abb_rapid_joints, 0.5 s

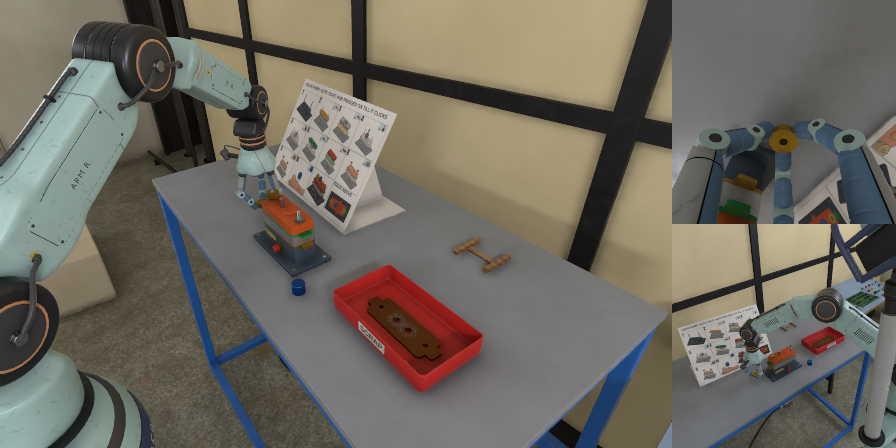R joints -44 45 72 -4 58 39, 442 429 53, 1 1 -100, 99 13 1, 24, tips 0 -20 145, 17 10 146, -17 9 146. Torso joints 307. Base. Camera 201 -495 568, 36 76 -53, 89 -45 -4
MoveAbsJ [-43.8,45.4,72.2,-4.4,58.1,38.7], vmax, fine, tool0;
g_MoveTo 23.6;
Set_thumb [0.0,-20.1,145.5];
Set_index [16.9,9.8,145.6];
Set_middle [-17.5,9.1,146.0];
Set_torso [307.1];
Set_base [0.0,0.0,0.0];

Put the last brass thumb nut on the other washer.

MoveAbsJ [-40.1,34.2,77.1,-3.8,64.1,34.4], vmax, fine, tool0;
g_MoveTo 9.0;
Set_thumb [0.0,-11.5,141.5];
Set_index [6.3,3.7,140.2];
Set_middle [-5.4,3.2,140.3];
Set_base [0.1,-0.1,0.0];
